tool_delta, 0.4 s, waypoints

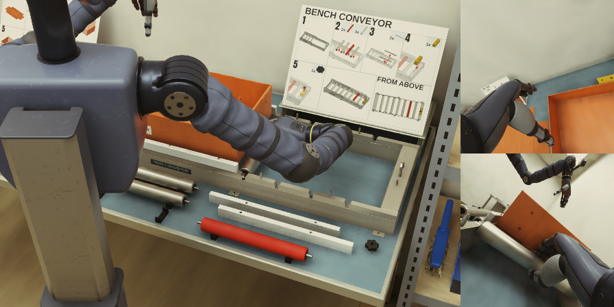R 79 1064 1386, -61 74 27, -68 -67 29, 29, tips 15 24 124, 20 68 125, 4 68 126, -12 67 121, -28 65 110. L -236 758 1553, 0 100 0, -3 0 -100, 96, tips 15 12 123, 21 -106 124, 4 -106 125, -13 -107 122, -28 -104 102. Base. Camera 1132, -1 62 79, 100 2 0

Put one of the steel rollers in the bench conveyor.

R500496504500500500485t504543481i500478492m501487495r500494498l500501500 L500501500 B500500500
